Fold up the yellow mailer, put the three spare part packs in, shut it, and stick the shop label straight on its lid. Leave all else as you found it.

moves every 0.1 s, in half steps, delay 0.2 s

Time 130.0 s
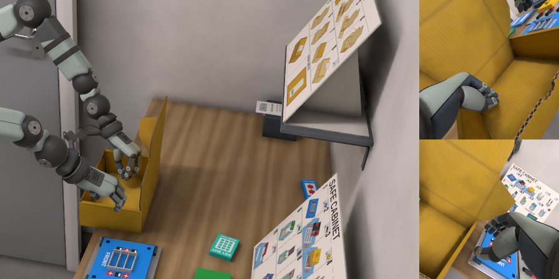C533 R463728520512594533596497473041t512512604i518566606m503565606r489566602e376652483 L470750572505597476408514537000t513467605i518457606m503458605r490458602e402656616

L499524502t502482492i499512495m501505497
L499524502t503479490i499513494m501506497
L497522501t502489496i499508497m500503499
L497522501t501499500i499502499m499500500
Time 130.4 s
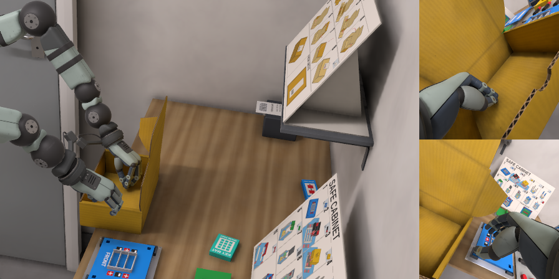C533 R462728519512594533595498470040t512513604i518566605m503565606r489566602e376651483 L470756571504597476409514538000t512463603i519459605m504459604r490458602e404660616

L494522501t501500499i502503499
Lt501499499i500502499
Lt501494497i500504498m500501500
Lt503482492i499510495m500503499
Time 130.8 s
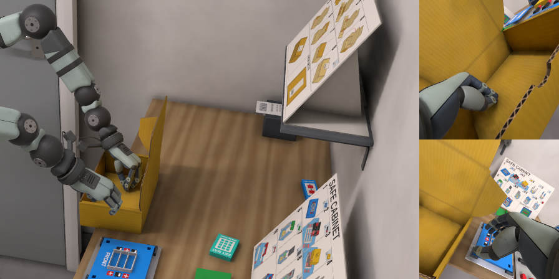C533 R462728519512594533595498470040t513513604i518566605m503565606r489566602e376651483 L470756571506597476409515538000t512465603i518459605m503460603r490460601e405661615

Lt504472485i498516492m501506497
hold
R502500501 Lt505476487i496511494
Li497513493
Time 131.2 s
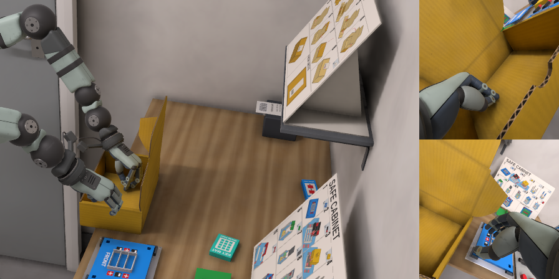C533 R462728519512594533595498470040t513513604i518566605m503565606r489566602e376651483 L471756571506597476409515538000t512460602i518462604m504461603r490460600e405661615

hold
hold
R509498479510510507500
R522496459520518513500 Lt503482489i498511494m500505498
R543498464525522516500 Lt501490494i499507497m499503500
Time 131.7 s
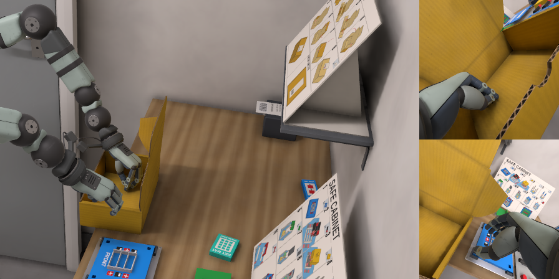C533 R463728518512593535594501467040t513513604i518566605m503565606r489566602e376652482 L471756571506597476409515538000t513459602i518462604m504460603r490460601e405661615

R561502480525524516500 Lt500498498i500502499m499501501
R568504494523522515500 Lt499504500i501497501m499498502
R565504502522520514500 Lt499504500i500497501m499498502
R540502519513514509500 Lt499503500
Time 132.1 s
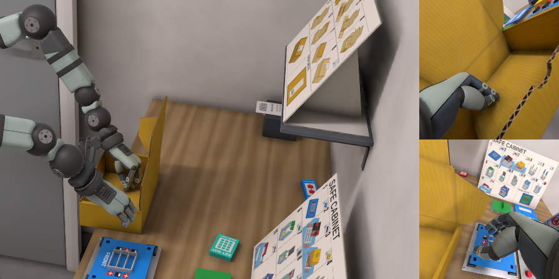C533 R475728513507586551586520454040t512513604i518566605m503565606r489566602e383660485 L471756571506597476409515538000t512461602i519462604m503461603r490461600e405661615

R515500536 Lt499503500i501497501
R505498544 Lm499497503
R500500540 Lt498503500
R472504527496496492500 Li501497501
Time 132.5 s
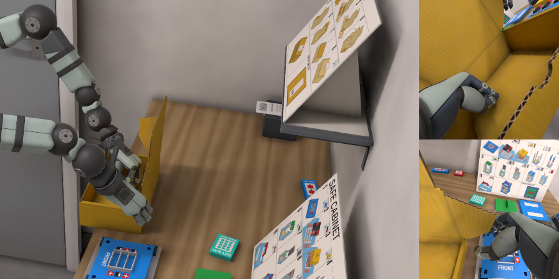C533 R480728519507583556583526450040t512513604i518566605m503565606r489566602e388664492 L471756571506597476409515538000t511462601i520461605m503461603r490460601e405661615

R447504515488492485500
R442504515484488477500 Lm499496503
R454506523480486475500m500500499
R472502527478486479500i500498500
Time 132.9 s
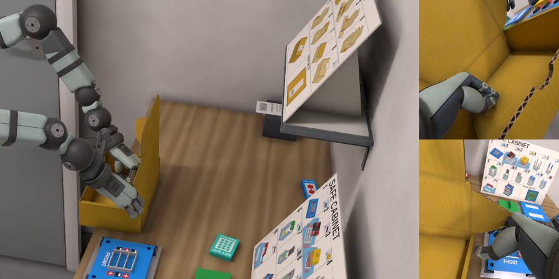C533 R471730523515586548588510454041t512513604i518568605m503566606r489566602e383658487 L470756571506597476409515538000t512463601i520459605m503462603r490461600e405661615

R486500529479488481500i500497500 Lt498502500
R492500531478488483500e503494517
R493498529478488483500i500496500e505494522 Lm498495504
R499496528475488484500e506490530
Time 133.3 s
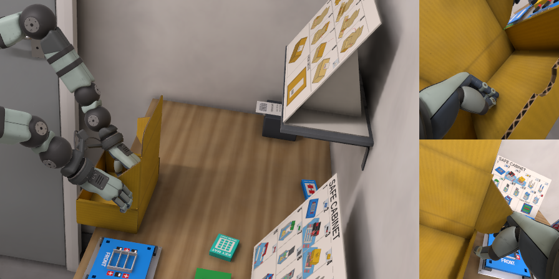C533 R468730527523590538591493460041t512513604i517567605m503566605r489566602e381655488 L470756571506597476409515538000t512464601i520459605m503462602r490462600e405661615

R503494528473488482500 Li500499500m498494504
R506494530473488482500 Li500500499
R507496529473488482500 Lt499502500
R510496525473490482500i502499500
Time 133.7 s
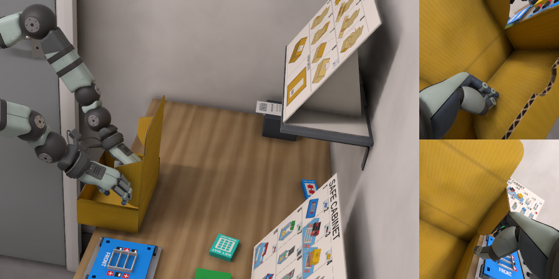C533 R468730531533592522592475470040t512513604i516564605m503566605r489566602e382653495 L471756571506597476409515538000t512464601i520460605m503462603r490462600e405661615

R512498522473490482500i502500500
R515498522472490484500i502501500
R516498523474490485500i502502500
R522500529472492484500i502503500
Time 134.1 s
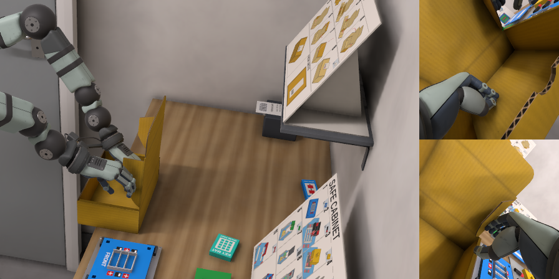C533 R470729535543590506590458484039t512513604i517562605m503566605r489566602e384652504 L471756571506597476409515538000t512465600i520461605m503462603r490462600e405661615

R527504532472494484500i502504501
R529506529474494485500i501505501
R531506518477494487500i501505501
R531506508487496491500m500501501
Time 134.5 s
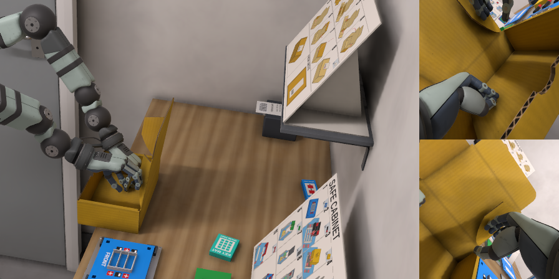C533 R476729540554583489584445500039t512513605i519565606m503565605r489566602e387656515 L470756571506597476409515538000t512465600i520461605m503462603r490461600e405661615

R528506504i500503500
R518504502500500500500
R501504498501500503500i499504500
R463500498506500509500
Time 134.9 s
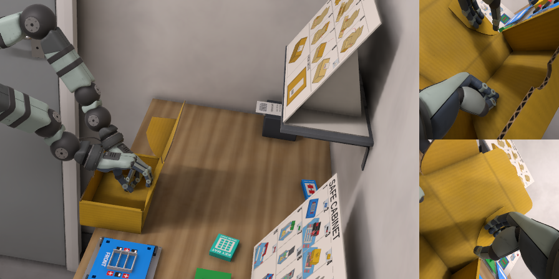C533 R480730541557581487582443502040t512513605i519564605m503566606r489566602e389659518 L471756571506597476409515538000t511466600i520461605m502461603r490461601e405662615

R428496496513502516500 Lm499496503
R411490494516502520500
R411490494516500520500
R431490488512498522500 Li500499500
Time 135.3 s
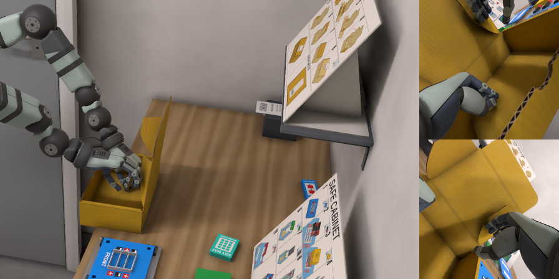C533 R467729540549587493587451498042t512513605i518568606m503566606r489566602e384651513 L471756571506597476409515538000t511466600i520461605m503461603r490461600e405661615

R450492477508494524500i500498500
R465492470506492523500 Lt499500501
R470492469505494522500i500497500
R483494482503496514500 Lm499496503
